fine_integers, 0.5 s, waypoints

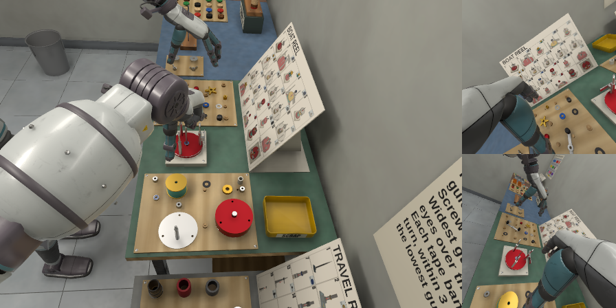R 611 -116 193, 1 0 -100, 47 88 1, 85, tips 22 -14 152, 21 129 153, 8 55 93. L 627 226 168, 0 0 -100, -100 0 0, 119, tips 21 14 152, 30 -130 154, 6 -130 154. Base. Camera 643 -603 728, 11 62 -78, 99 -7 8
61069,-11563,19281,7551,30396,45,8531,2172,-1390,15183,2127,12897,15266,848,5465,9260,62677,22564,16829,22221,-22203,3,11900,2135,1354,15193,2995,-12961,15359,580,-13012,15448,0,0,0

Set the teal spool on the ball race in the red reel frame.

60498,-12359,17243,12217,28846,41,5926,2147,425,15311,2127,11045,15471,847,5467,9274,62668,22561,16820,22224,-22204,-3,11900,2136,1350,15194,2995,-12958,15360,581,-13009,15448,-2,-3,0
